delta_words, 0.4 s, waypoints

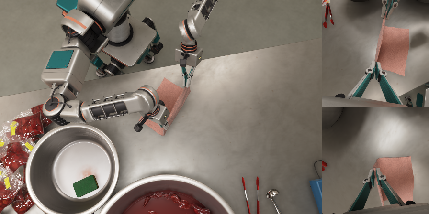R 16 1108 206, 26 95 -17, -84 31 44, 7. L 118 1105 400, 2 86 -51, -86 28 44, 2. Camera 1219, 0 97 25, 100 0 0

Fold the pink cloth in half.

R left 71 down 28 away 34 tipnear 4 tipright 8 close 1 L left 70 down 28 away 36 tipnear 4 tipright 8 close 2
